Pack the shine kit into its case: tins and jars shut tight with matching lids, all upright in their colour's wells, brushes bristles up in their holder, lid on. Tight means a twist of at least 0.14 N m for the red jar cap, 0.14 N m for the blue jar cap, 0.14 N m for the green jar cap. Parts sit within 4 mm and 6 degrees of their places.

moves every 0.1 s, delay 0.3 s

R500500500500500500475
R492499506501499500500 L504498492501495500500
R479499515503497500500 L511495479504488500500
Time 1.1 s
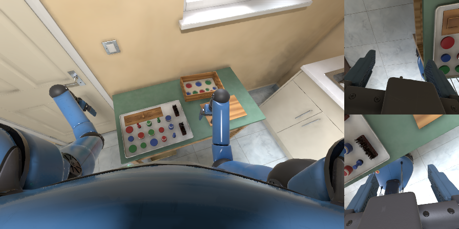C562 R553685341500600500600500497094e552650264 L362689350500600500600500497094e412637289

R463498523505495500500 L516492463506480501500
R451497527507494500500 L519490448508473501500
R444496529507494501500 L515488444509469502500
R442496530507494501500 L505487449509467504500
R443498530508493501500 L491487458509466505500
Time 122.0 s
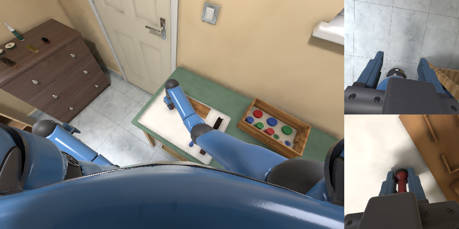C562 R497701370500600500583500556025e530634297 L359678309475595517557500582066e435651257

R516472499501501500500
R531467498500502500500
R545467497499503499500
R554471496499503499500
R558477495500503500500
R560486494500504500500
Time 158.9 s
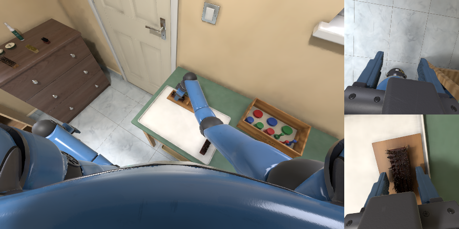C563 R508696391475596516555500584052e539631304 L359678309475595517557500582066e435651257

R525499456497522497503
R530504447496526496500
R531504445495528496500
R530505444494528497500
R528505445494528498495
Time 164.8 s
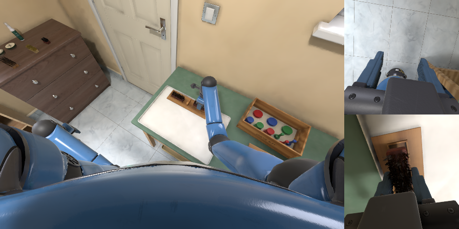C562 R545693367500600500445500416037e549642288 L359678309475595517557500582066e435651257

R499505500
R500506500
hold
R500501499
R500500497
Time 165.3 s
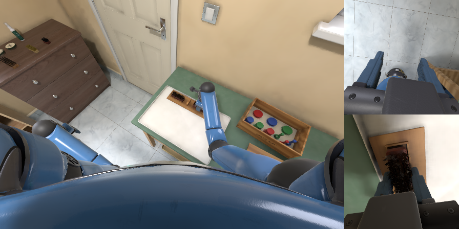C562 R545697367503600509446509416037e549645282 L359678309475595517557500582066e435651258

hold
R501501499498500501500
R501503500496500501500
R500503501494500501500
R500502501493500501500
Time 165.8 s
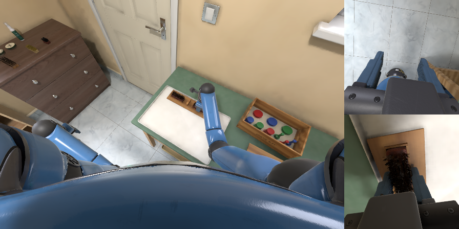C562 R545698367502600509446509416037e549645281 L359678309475595517557500582066e435651258

hold
hold
hold
hold
R499501500
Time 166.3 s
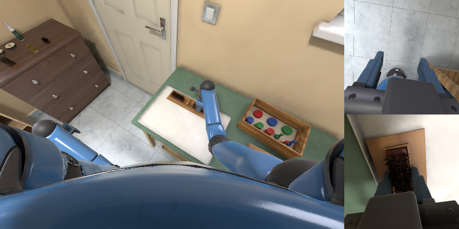C563 R545700367501600500446500416037e549643287 L359678309475595517557500582066e435651257

R499502500500500500515
hold
hold
hold
R500497500
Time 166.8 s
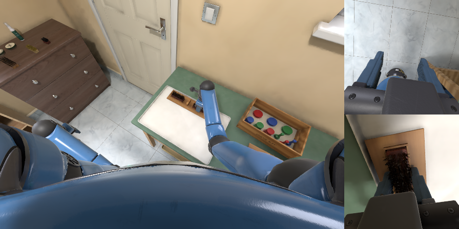C562 R545700367501600500446500416037e549643287 L359678309475595517557500582066e435651257

R500486500500499500500
R498476500500497500500
R495475503500489501500
R492480505499478500500
R487489508499467500500
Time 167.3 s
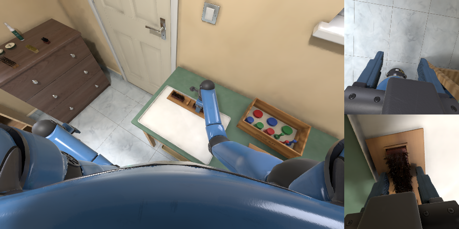C562 R545698367501600500446500416052e549643287 L359678309475595517557500582066e435651257

R484497511500460500475
R482501512500457500500
R481501512500456500500
R482501512500455500500
R483501512500456501500
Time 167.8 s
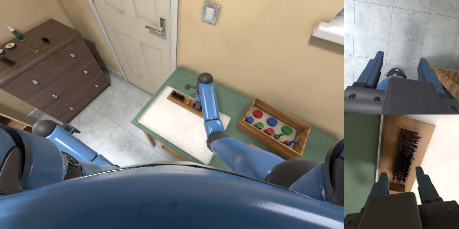C562 R539690370500600500492500400052e547640291 L359678309475595517557500582066e435651257

R484501510500461501500
R487501508500467500500
R491500506500476500500
R495500503500486500500
R498499502501494500500
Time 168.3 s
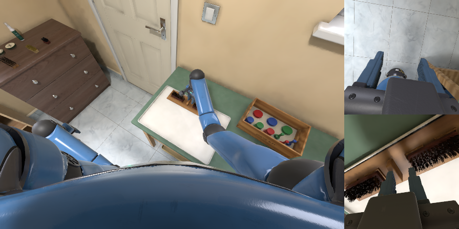C562 R529690377500600500568500427027e543636298 L359678309475595517557500582066e435651257

hold
R500500499500500500500
hold
R500502500
R501512500
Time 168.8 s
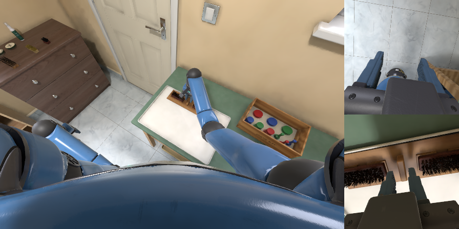C562 R526690379500600500584500446027e541634300 L359678309475595517557500582066e435651257

R501522500
R500522500
R500515500
R500507500
hold
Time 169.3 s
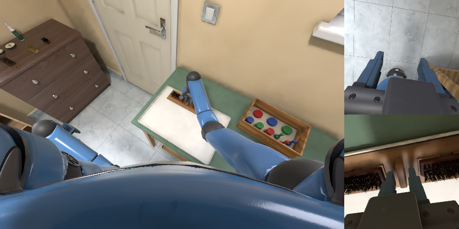C562 R527697378500600500584500446027e541634300 L359678309475595517557500582066e435651257

hold
R500500500500500500473
R500500500
hold
hold
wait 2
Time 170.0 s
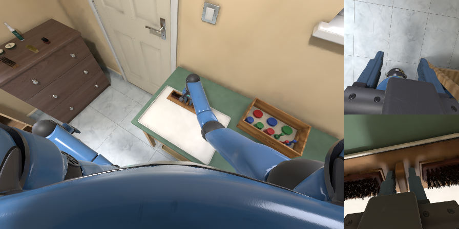C562 R527700379500600500584500446027e541634301 L359678309475595517557500582066e435651257

hold
hold
R503486499
R508474498500501500500
R523471498
R538475497
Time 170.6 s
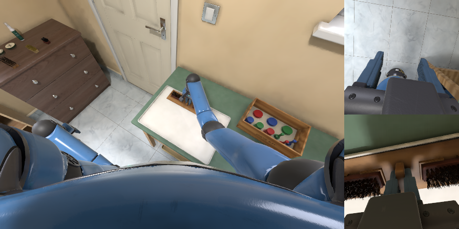C562 R527699378500600500584500446013e541634300 L359678309475595517557500582066e435651257

R547478497
R549480497499501500500
R549481497
R549481496500501500500
R549483493500502500500
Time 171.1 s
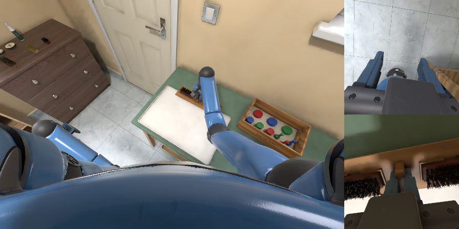C562 R545686377500600500583500445013e548636298 L359678309475595517557500582066e435651257

R549485490
R550489489500501499500
R552492488
R552495487500501500500
R550498487500501500500
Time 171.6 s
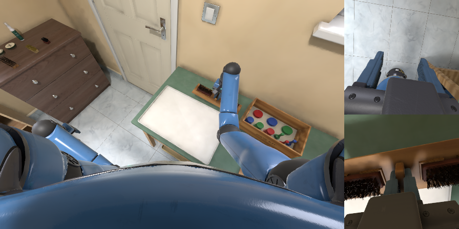C562 R572677373499600500582500443013e559637297 L359678309475595517557500582066e435651257

R550499486
R551497484500501499500
R550497483
R550498482500501500500
R549498481500502500500
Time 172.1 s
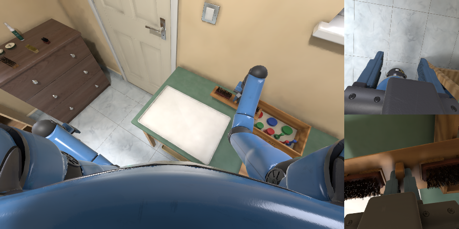C563 R601675366499600500581500442013e570636295 L359678309475595517557500582066e435651257

R548498480
R547499478500501499500
R547499477
R546498476
R546498476500501500500
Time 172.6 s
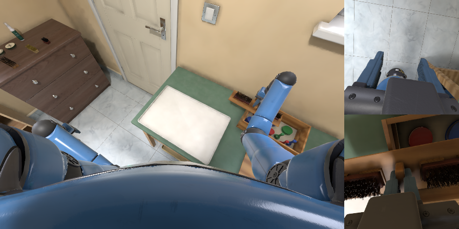C562 R628675355499600500580501440013e582634292 L359678309475595517557500582066e435651257

R543499477
R538498480500501499500
R527498485
R516499491
R506499496
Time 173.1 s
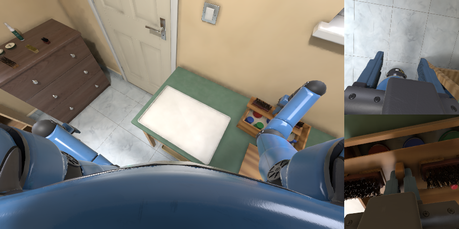C562 R653675342499600500579501439013e594629289 L359678309475595517557500582066e435651257

R501498499
hold
R500499500
R500500500500501500500
R500503500
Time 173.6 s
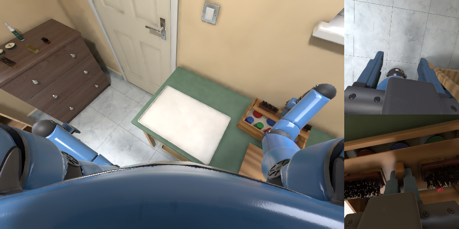C562 R659675339500600500579500439013e599627288 L359678309475595517557500582066e435651257

R500507500
R499507500
R499505500
R500503500
R500502499
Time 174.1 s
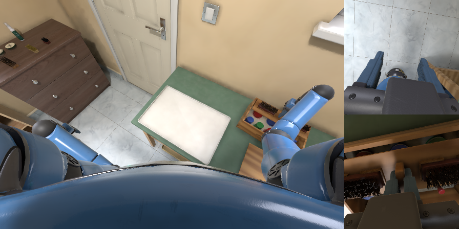C562 R660677339500600500579500438013e599627288 L359678309475595517557500582066e435651257

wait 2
R500499500
hold
R500500500
R501508501
R501516502
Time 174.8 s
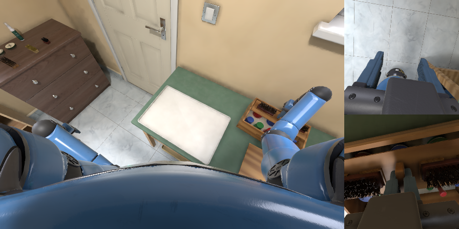C562 R659679339500600500579500438013e599628287 L359678309475595517557500582066e435651257

R502517503
R503514503
R502510502
R501508501
R500506501
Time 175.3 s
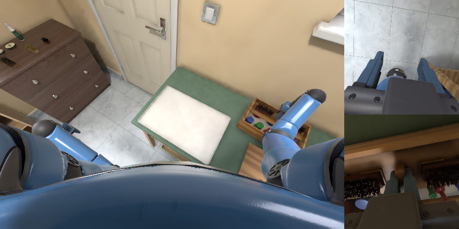C562 R660686340500600500579500438013e599627288 L359678309475595517557500582066e435651257

R500505501
hold
hold
hold
hold
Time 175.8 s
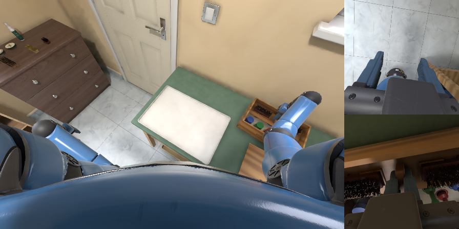C562 R661690341500600500579500438013e600626289 L359678309475595517557500582066e435651257

hold
R500501500
R500503500500500500514
R500502500500500500509
hold
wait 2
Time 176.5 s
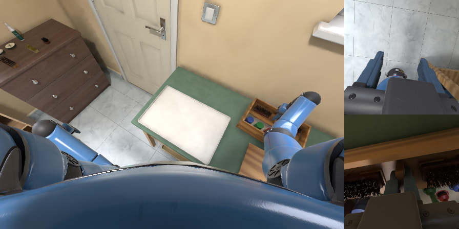C562 R661691341500600500579500438013e600625289 L359678309475595517557500582066e435651257

hold
R500497500
R501484499
R501471497
R498468488500505500500
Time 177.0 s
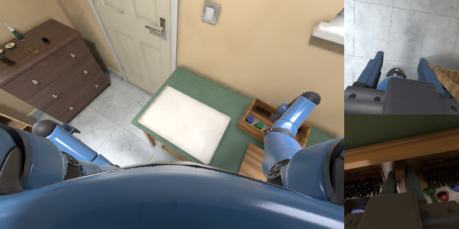C562 R661691341500600500579500438022e600625289 L359678309475595517557500582066e435651257

R495472477500511500520
R494484461500518500500
R493496448500525501500
R490502440499529501500
R488503438499530500500
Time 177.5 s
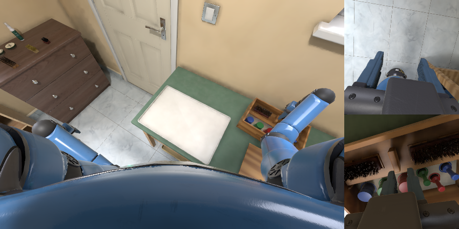C563 R660677333501600501571500429022e598629285 L359678309475595517557500582066e435651257

R487503440501531499500
R486503441502531498500
R484504441502531497500
R482506442501531497500
R479513444500531501500
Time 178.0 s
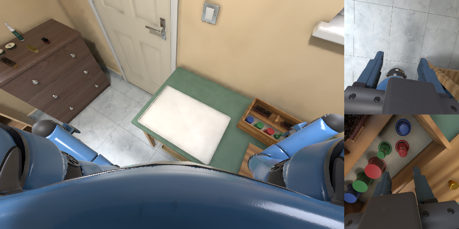C562 R654677301502600502523501403042e587642267 L359678309475595517557500582066e435651257

R478521447499530504500
R480525454499526505500
R483525463499522504500
R488519475499516502500
R492511486499509501500
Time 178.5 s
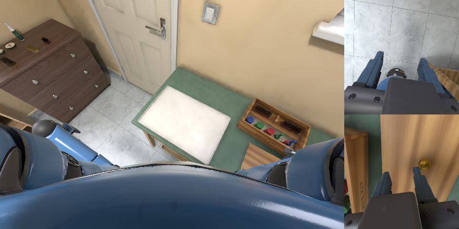C562 R643684271503600501466502406042e570650253 L359678309475595517557500582066e435651258

R496505493499504500500
hold
hold
hold
R498510501
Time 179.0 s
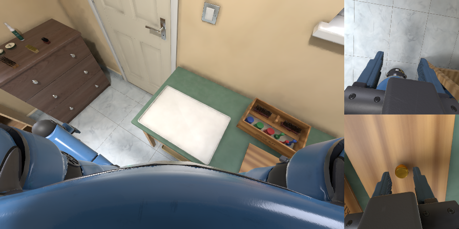C562 R639691261500600500447500415042e562651249 L359678309475595517557500582066e435651257

R496519503500501500500
R497518502
R500513501
R501507500
hold
hold
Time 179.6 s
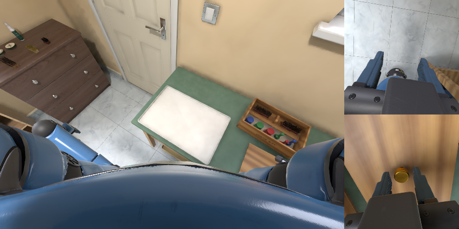C562 R638698262500600500446500416042e560651249 L359678309475595517557500582066e435651257

R500500500500500500460
R500500500500500500460
R500499500500500500460
hold
R500500500
R500500500500500500469
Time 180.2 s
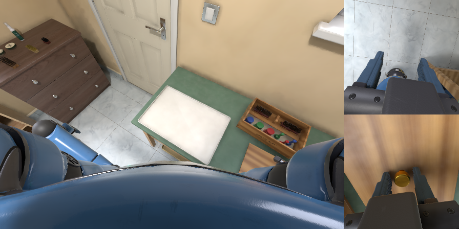C562 R638699262500600500446500416042e560651249 L359678309475595517557500582066e435651257

hold
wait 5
R500486500
R501470500500500499500
R503456500501500495500
R504447499502500490500
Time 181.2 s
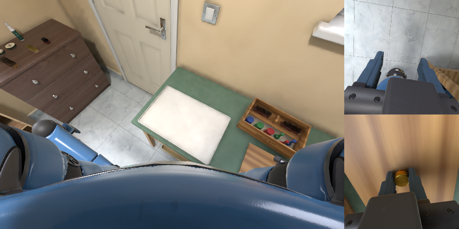C562 R638699262500600500446500416027e560651249 L359678309475595517557500582066e435651257

R504443499502500486500
R505444502503500483500
R509452511504501484500
R514462521504501488500
R521479533504501495500
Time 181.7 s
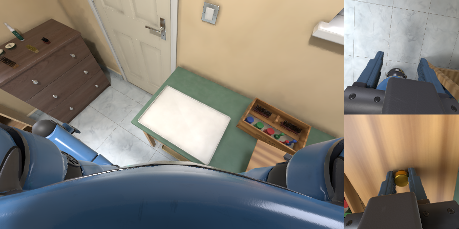C562 R639676262514599502447509416027e559651249 L359678309475595517557500582066e435651257

R526495542504502501500
R526506545502502505500
R524512545501502508500
R521516543500502510500
R518518541498502511500
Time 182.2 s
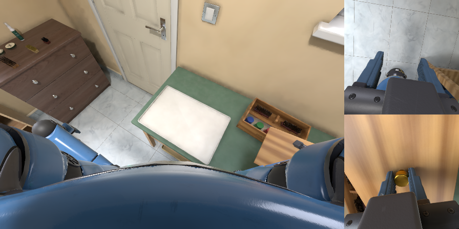C562 R649660276530595508447524418027e568650253 L359678309475595517557500582066e435651258

R515518539496502512500
R513516535496502512500
R509511525496502510500
R505506514497501506500
R501502505
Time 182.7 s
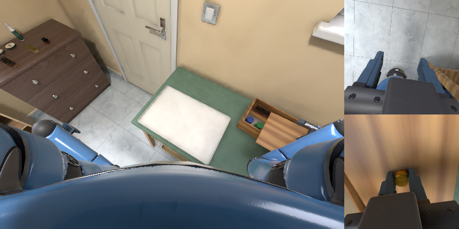C562 R660669299510599504440510421027e587642265 L359678309475595517557500582066e435651257

hold
R499498499
hold
R499499502
R495499511
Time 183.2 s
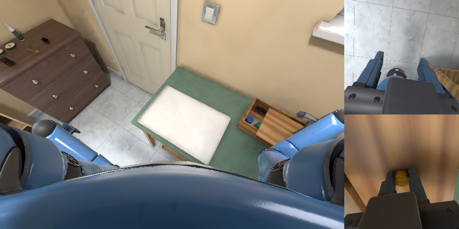C562 R662673307500600500438500421027e595637271 L359678309475595517557500582066e435651257

R490498522501500499500
R487497531
R485497536501500499500
R486497537
R488498532
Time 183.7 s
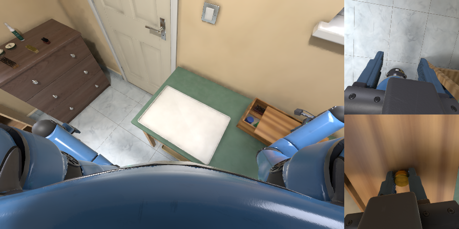C562 R660674312501600500438501422027e593637273 L359678309475595517557500582066e434651257

R491500522
R495502511
R498503504
R499503501
R498502499
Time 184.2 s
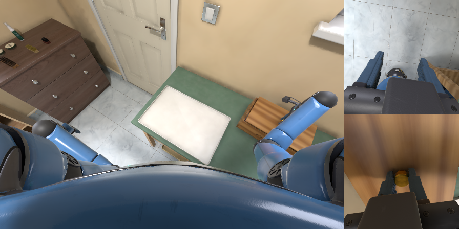C563 R654674329502600501438502422027e592635280 L359678309475595517557500582066e435651257

R497500499
R496498500500500499500
R496498500
R498500499500500501500
R499502499
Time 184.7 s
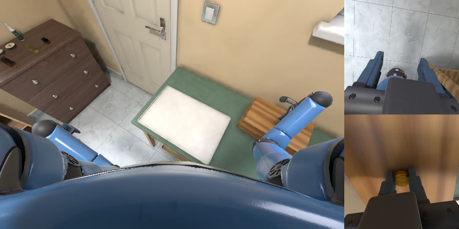C562 R653676330502600501438502422027e591635280 L359678309475595517557500582066e435651257

R500502500499500502500
R501501500
hold
R500498500500500500500
hold
